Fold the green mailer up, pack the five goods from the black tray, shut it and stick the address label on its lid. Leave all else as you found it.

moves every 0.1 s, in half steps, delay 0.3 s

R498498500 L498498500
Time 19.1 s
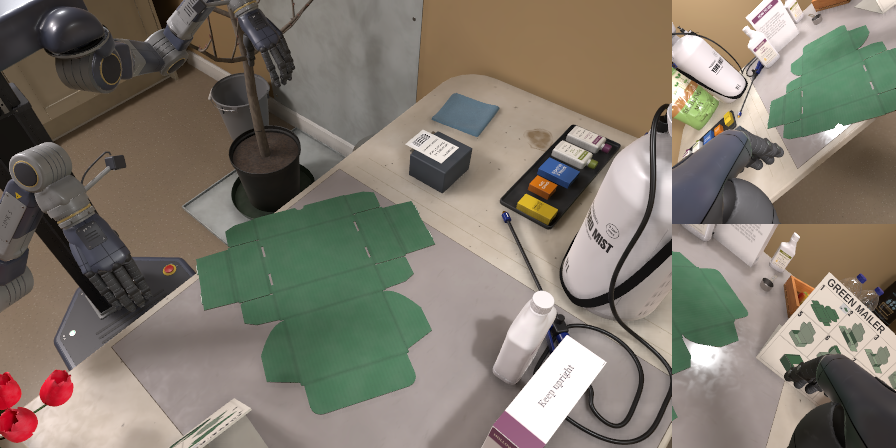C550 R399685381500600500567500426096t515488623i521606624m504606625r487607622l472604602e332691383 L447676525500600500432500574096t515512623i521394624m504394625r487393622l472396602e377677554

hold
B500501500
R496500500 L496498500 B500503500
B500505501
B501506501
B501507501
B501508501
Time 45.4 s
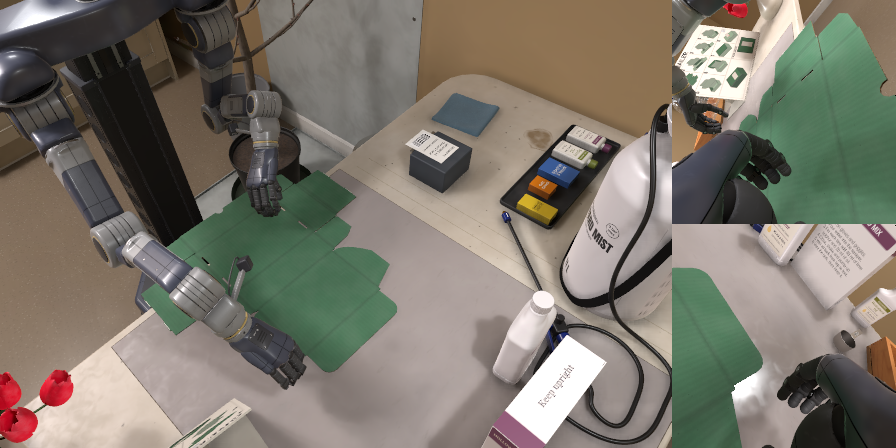C550 R464725358496600501594504466047t515516624i521578625m504578625r488578622l473580609e383694411 L449729463529593479540508591047t515484624i521422625m504422625r488422622l473420609e406722546

L460496498496532488500
L476498500498520494500
hold
L500500500500500500500
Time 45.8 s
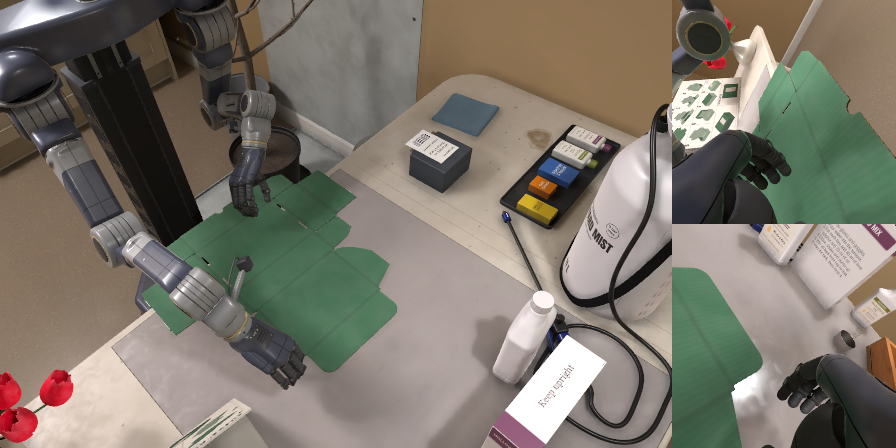C550 R464725358496600501594504466047t515516624i521578625m504578625r488578622l473580609e383694411 L440728462530589467564506577047t515484624i521422625m504422625r488422622l473420609e404721549

hold
hold
hold
hold
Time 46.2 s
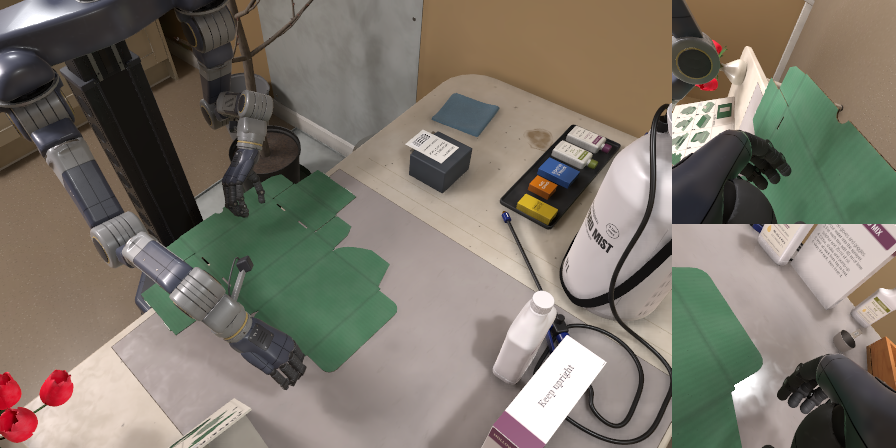C550 R464725358496600501594504466047t515516624i521578625m504578625r488578622l473580609e383694411 L437728462530588464570505571047t515484624i521422625m504422625r488422622l473420609e404721550

R500498502
L500500502
hold
R500498502
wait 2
Rt497483500i501493501m500491501r499490500l499486500
Rt496482501i502488499m500487498r499486497
Rt496478498i501485497m500486495r499486497l500486500
Rt497478495i500485496m500486494r501486495l501487498
Rt497478493i499486496m500487494r501487495l502488497
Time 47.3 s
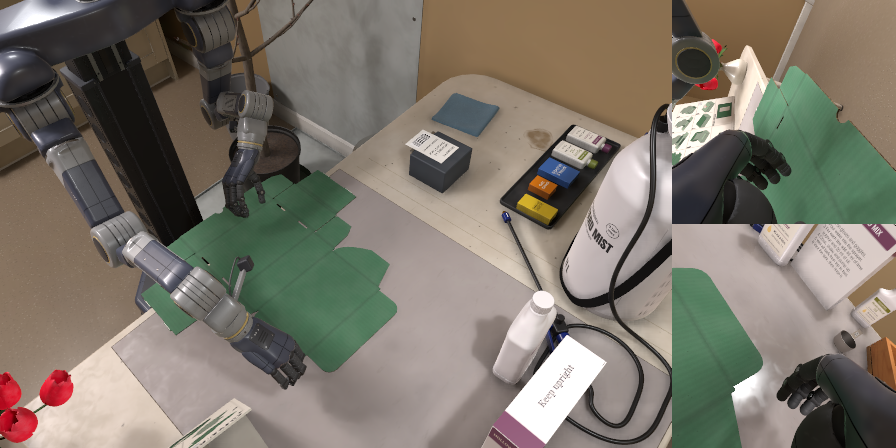C550 R464725358496600501594504466051t514508625i521575626m504574626r487574622l472573609e383694411 L437728462530588464570505571047t515484624i521422625m504422625r488422622l473420609e404721550

Rt498480492i499486494m501487493r502487494l503488497
Rt498485493i499487494m501488493r502488493l504489496
Ri499487493m501489493r502488492l505490495
Ri499488493m500490494r501489492l504492495
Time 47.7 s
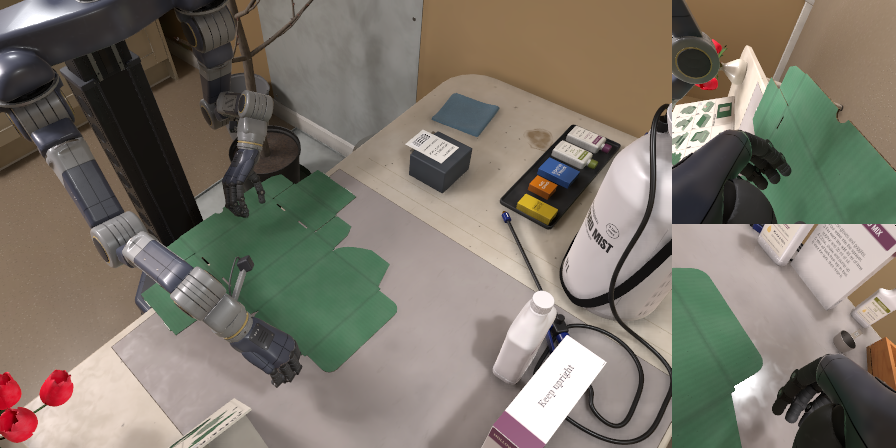C550 R464725358496600501594504466060t509481620i522556621m504556619r487555616l473556607e383694411 L437728462530588464570505571047t515484624i521422625m504422625r488422622l473420609e404721550

Ri499491494m500492495r501491494l503494496
Ri499495496r500495497l502496496
hold
R500500502m500499499r500499499l501498497 L500504502
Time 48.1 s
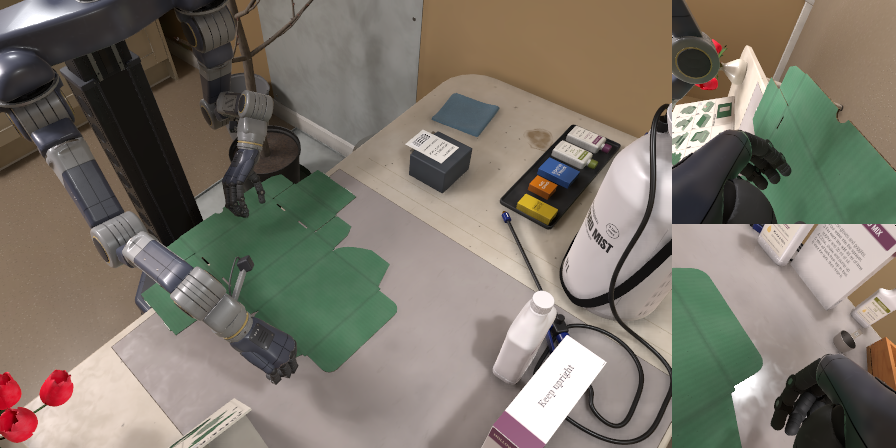C550 R464725358496600501594504466049t509477618i520539612m505542610r490541606l478545602e383694411 L437728462530588464570505571047t515484624i521422625m504422625r488422622l473420609e404721550

R504518498l501498497 L504528506
R510538494500502498500 L506550510
R510544496 L504544508500502500500
R506540500 L500526502
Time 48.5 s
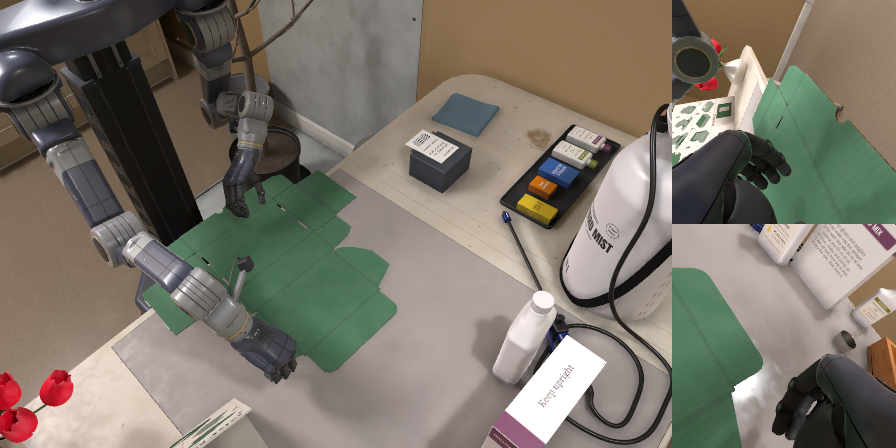C550 R464726358496600501594504466047t509475617i520536610m505539608r490537604l479541598e383694411 L437729462530588464570505571047t515484624i521422625m504422625r488422622l473420609e404721550

R500534500 L498520502
R498532500 L498522502500500500500
R498520500 L498518500
R498508504t498494496 Lt504499501
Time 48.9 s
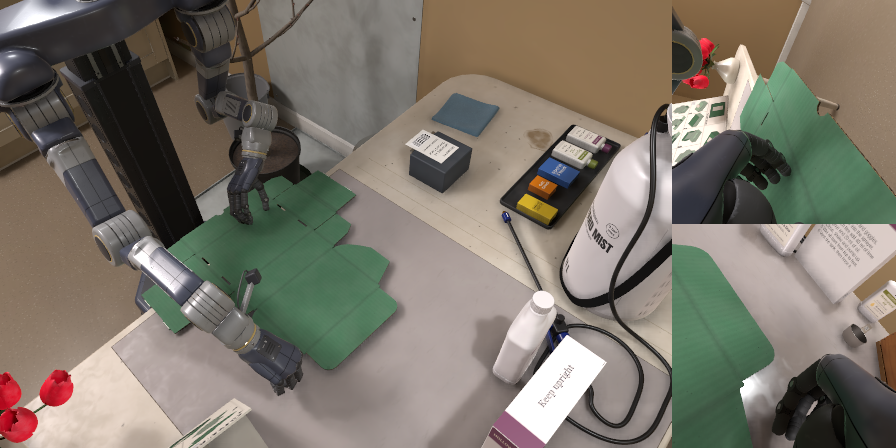C550 R466735357497600501594503466048t509475617i520536610m505539608r490537604l479540596e384694412 L438736463530588463571505570047t513485624i521422625m504422625r488422622l473420609e401720553

R492500516t497494495 Lt506499501
R486498530t496494495
R482498536t497497497 Lt507498501
R484492534t498500500 Lt508498501
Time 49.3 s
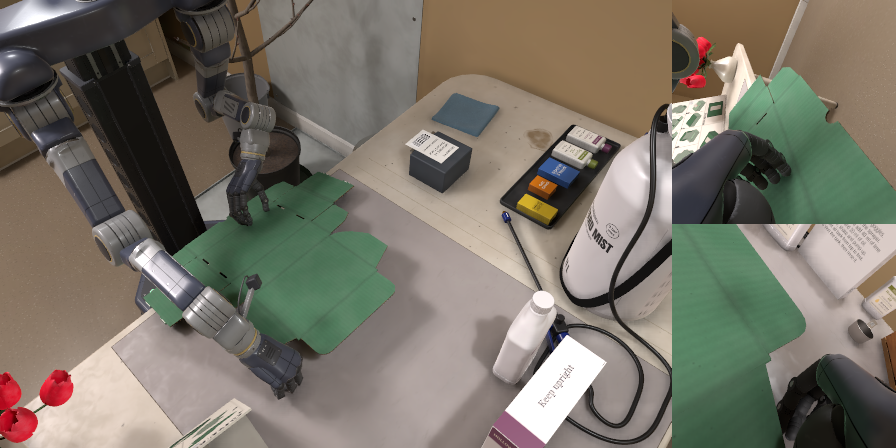C550 R465738358497600501594503466050t507472615i520536610m505539608r490537604l479540596e383695412 L437737463531588464571504571048t511485624i521422625m504422625r488422622l473420609e400719555

R490478522t500503502
R496464512t502503503 L502512498t509498500
R500460506t504503503 L504500498t509498500
R502462502t506502503 L504486498t509498500
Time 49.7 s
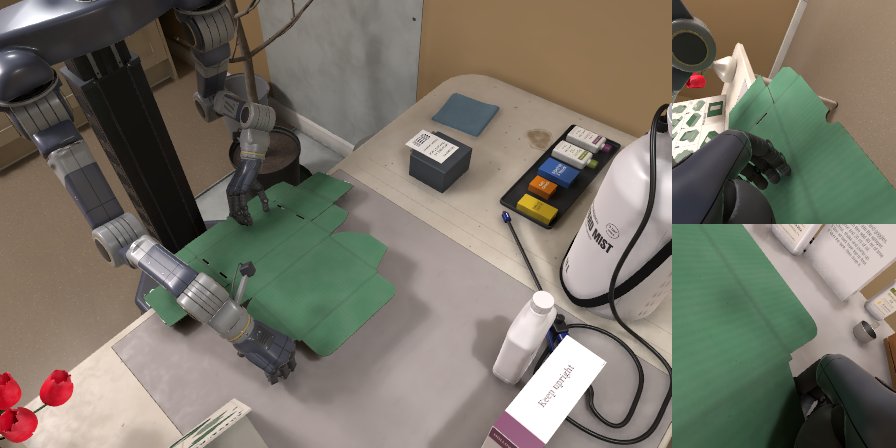C550 R462737364497600501594503466053t502470612i520536610m505539608r490537604l479540596e379702417 L437737463532588464571504571047t512485624i521422625m504422625r488422622l473420609e400719555

R500474500t505500501 L504472496494502500500t507498500
Rt503496498 L504462494490504496500t503499500
Rt501493496 L510474486482508490500t496500500
L516492478474512484500t494501500
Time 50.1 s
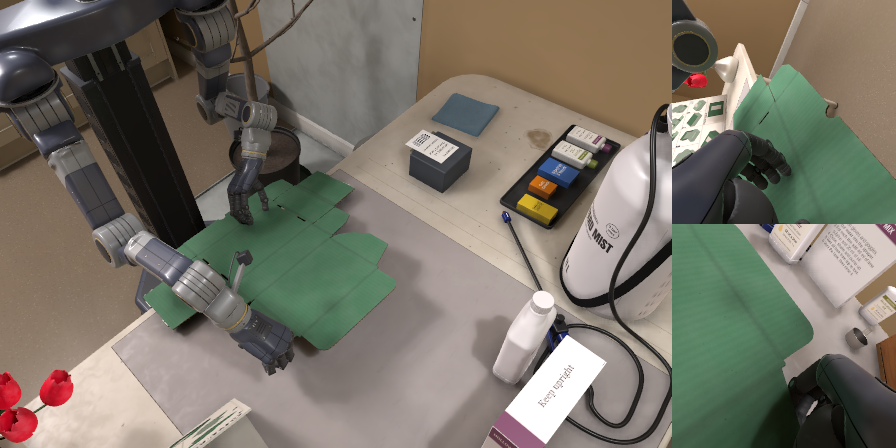C550 R462730365497600501594503466046t507476617i520536610m505539608r490537604l479540596e380701416 L438735463531588464571504570046t520484624i521422625m504422625r488422622l473420609e401720553

Ri501501500 L518502474472512482500
L518504472472512482500t497501500
L514512476474510484500
Ri500500499 L510522484480508486500
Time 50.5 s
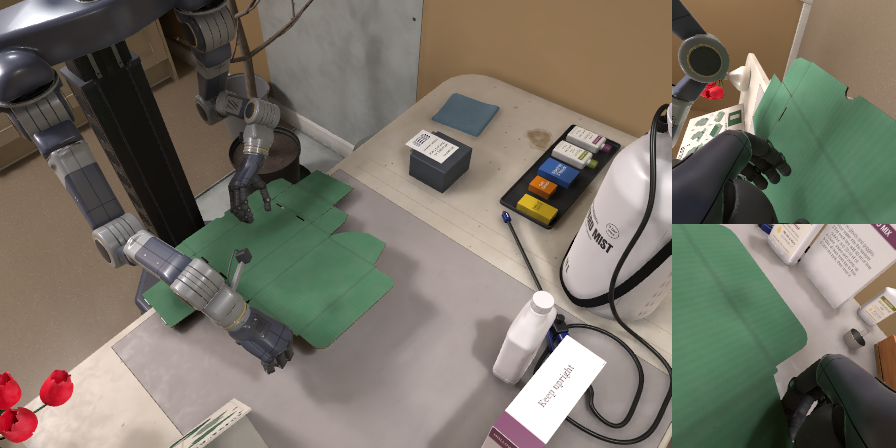C550 R462729365497600501594503465052t508470614i520536610m505539608r490537604l479540596e380701416 L441731458535578449576508564046t517483624i521422625m504422625r488422622l473420609e401720553

R500498502i500499499 L504530492
L500532498496502498500
Ri499498500 L498522500
Lt504500500
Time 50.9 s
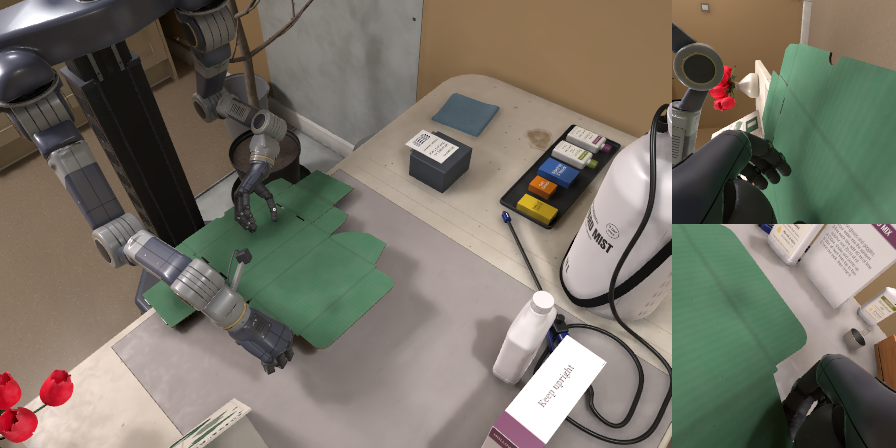C550 R462729365497600501594503465053t508470614i521537609m505539608r490537604l479540596e380701416 L444734453539564434581509557046t515484624i521422625m504422625r488422622l473420609e399719555

Ri499497500
Ri499497499 Lt505500500
R496492504500498500500i499497498 Lt506500500
R484466524500488500500i499498497e488504494 Lt507500501
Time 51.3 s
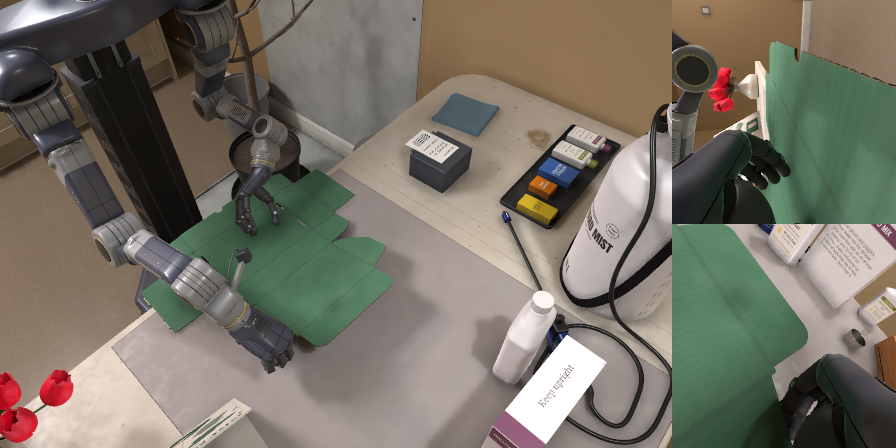C550 R462729365497600501594503465053t508470614i520537610m505539608r490537604l479540596e380701416 L444736453539563433582510557047t512484624i520423625m504422625r488422622l473420609e398718556

R472440544500476500500i500501498 Lt507499501
R468424552500468500500i501503499 Lt508499501
R468422552500466500500i501504500 Li502499501
R468428550500464498500
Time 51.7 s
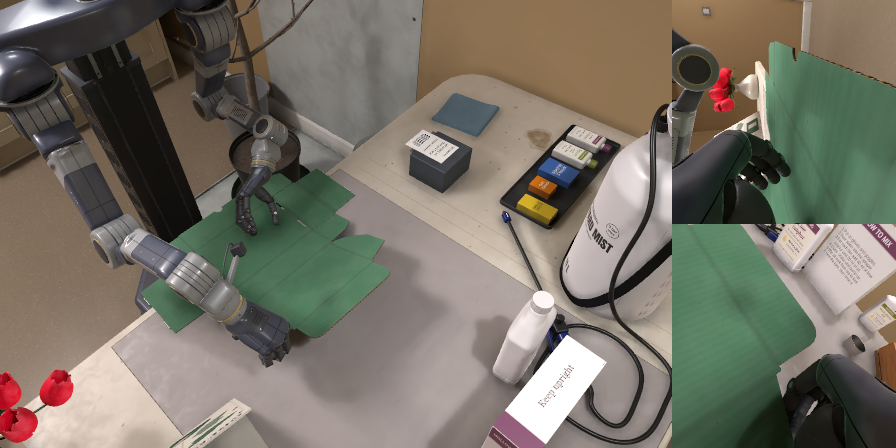C550 R460724368497600501596503471052t508470614i519535609m505539608r490537604l479540596e379701415 L444736453539563433582510557047t512485624i520423625m504422625r488422622l473420609e398719555

R468438548500462496500i500500501 Lt509499500
R468450548502462496500i500497501
R468460550502462498500i500493499 Lt509499500
R468468552500462502500
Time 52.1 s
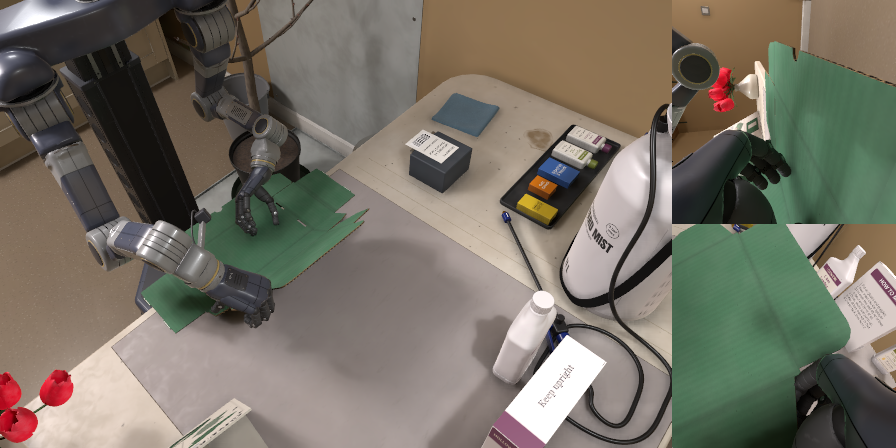C550 R453708379499600499600501497054t508470614i520540609m505539608r490537604l479540596e377701413 L444736452539563433582510557047t513485624i521423626m504422625r488422622l473420609e398719555

R468476552500462502500i500493497 Lt509498500i501498500
R468486550500460502500i499495496 Lt509498500
R468496550500460504500i499498496e488500492
R468506556498464506500i500503500e474504488 Lt510497500
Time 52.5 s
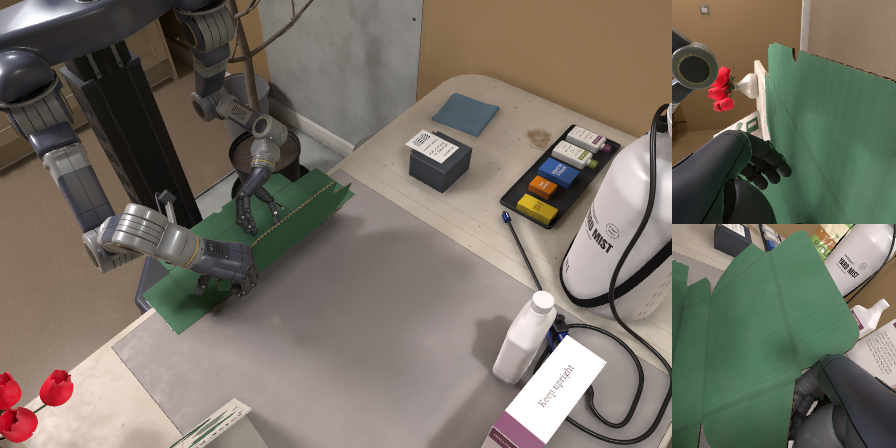C550 R445699389502600500597499525052t508470614i520535611m505539608r490537604l479540596e376700412 L444736452540563433582509557047t514485624i521423626m504422625r488422622l473420609e398719555

R466520564498466506500i500507502e462512492 Lt510496500
R468538570498472506500i501507502e450522500 Lt510495500i501497499
R468548568498482504500i501507502e440528506 Lt510495500
R474562562500492502500i502504501e436534516 Lt510495500
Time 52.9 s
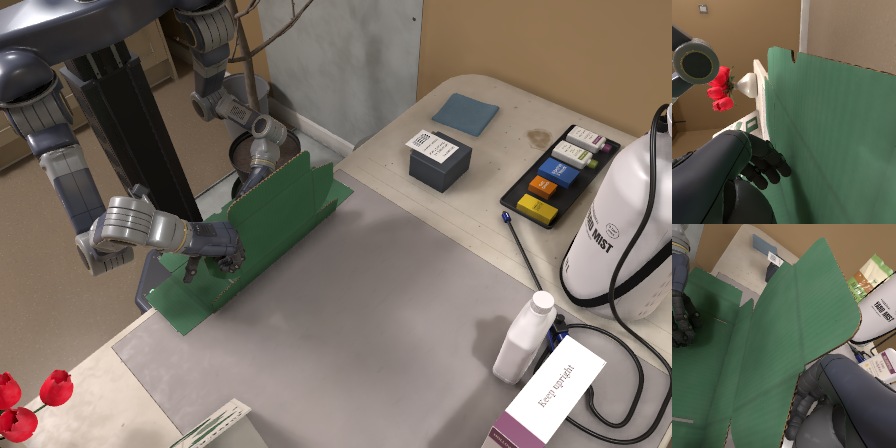C550 R438698399502600501586498551052t508470614i520534608m505539608r490537604l479540596e372701410 L444736452540563433581509557049t514487624i521423626m504422625r488422622l473420609e398719556

R482574556i500501502e446542536 Lt511495500
R492584550i499495500 Lt507496501i500499501
R498586544i499493499 Lt503493500i500502501m500502500
R500570530i500493499 Lt502489499i499504500m500503499
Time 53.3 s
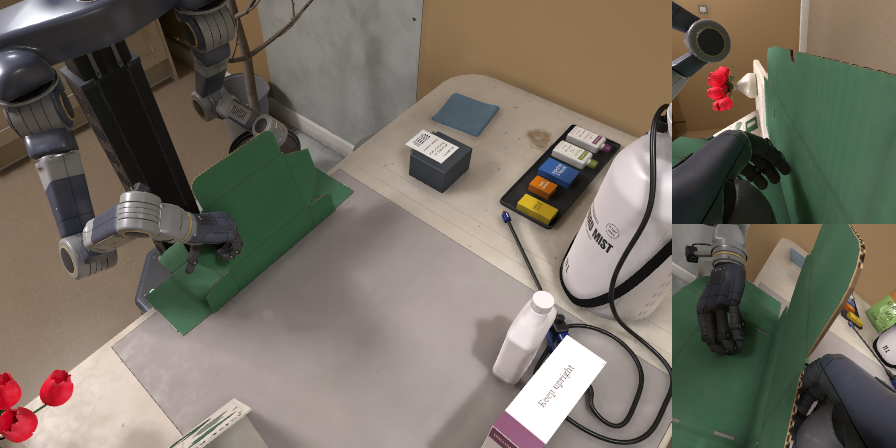C550 R432710414500600500580500560055t508470614i520541610m505539608r490537604l479540596e360707412 L445736453540563433581509557049t514486624i521421625m504422625r488422622l473420609e398719556

R498544514i499495499 Li500504500
R496494492i500500501 Lt503494499m500501500
R496450472500502500500i500506504 Lt503500500m500499500
R496438454500508498500i501507503 Lt503502500i501501500
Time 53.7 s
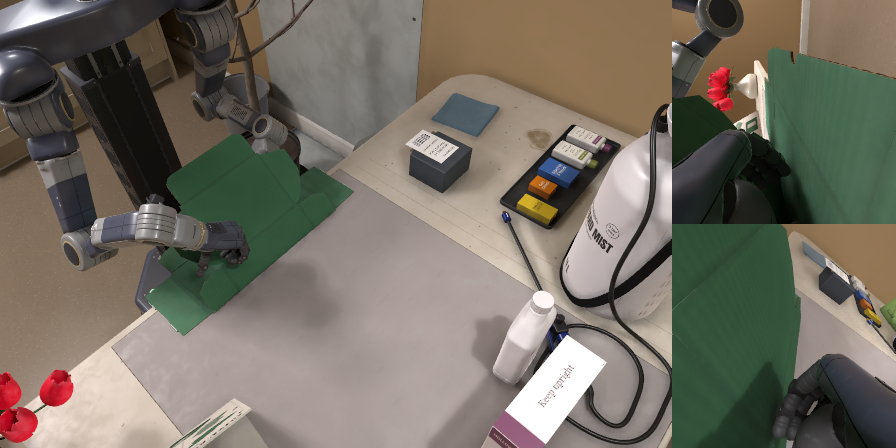C550 R431726422500600500580500560050t508470614i520532608m505539608r490537604l479540596e353716424 L444736453540563433582509557042t512481624i520422625m504424625r488422622l473420609e398719555

R494446440500512500500i501507502 Lt503503500
R496448436500516500500i501507501 Lt503503501m500499501
R502444440500516500500i500505500 Lt503504501i501500500
R510446442500518500500i500501499
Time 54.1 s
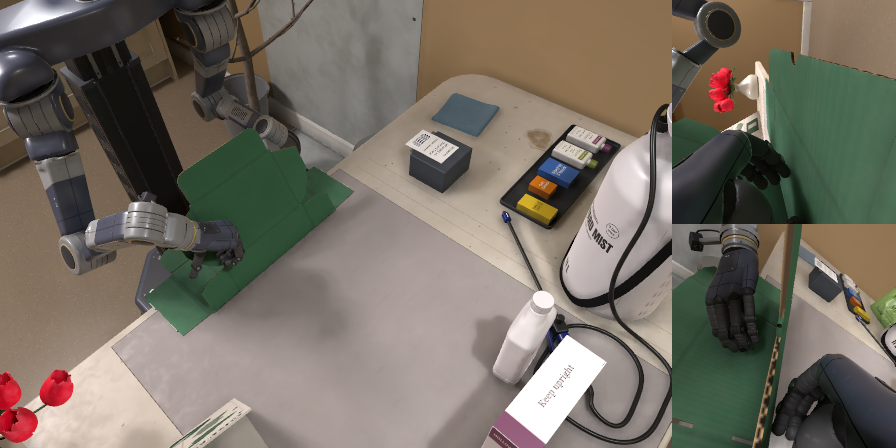C550 R430717414500600500582500557053t508470614i520537611m505539608r490537604l479540596e355713419 L444736452539563433582510557039t512478623i520424625m504424625r488422622l473420609e398719555

R518450440500520500500i500496499 L500506502i501499501
R524464436500522500500i500495499 L502492502508498504500
R524478432498524498500i500495499 L504476500514494508500
R506492426490528498500 L506470496518492514500t501504501i501499500m500499500
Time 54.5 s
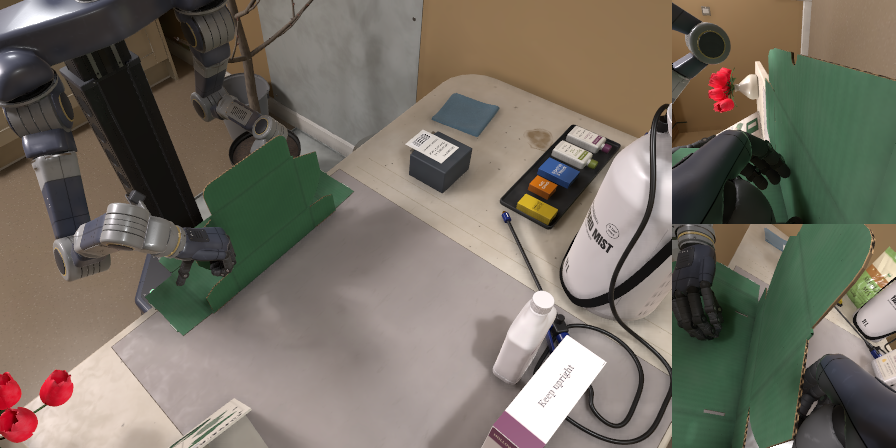C550 R432705400500600500589500546055t508470614i520542610m505539608r490537604l479540596e358706410 L444736452539563433582510557040t512479623i520424625m504423626r488422622l473420609e398719555

R484504428484530496500e474500494 L508474494524490520500t500502500
R470510452484532494500 L508480490528488522500
R464512486486532492500 L508486488530488522500
R458510522488534492500 L508490490528488524500
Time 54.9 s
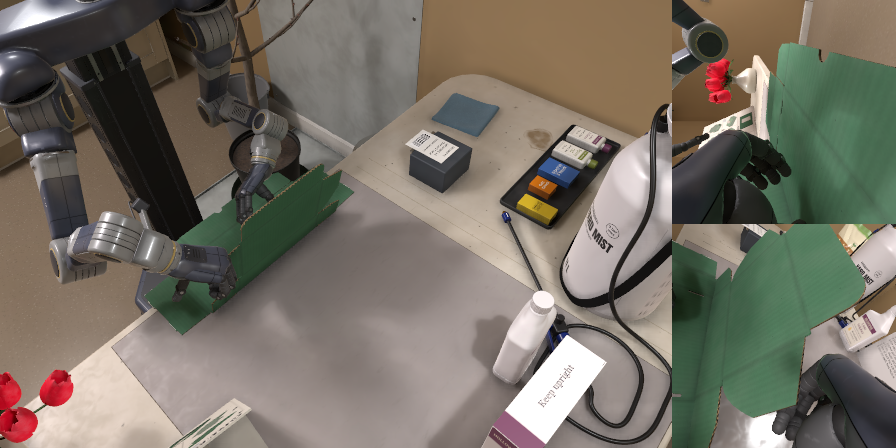C550 R435702384500600496596501528052t508470614i520536609m505539608r490537604l479540596e361700404 L445733452536573442578510561046t515483625i521423626m504423626r488422622l473420609e402721551

R454508548492534494500 L508490492528488524500
R452508558494534492500 L508488492528488522500
R454508558494534492500 L510490490528488522500
R456508554496534492500 L510492490528488522500
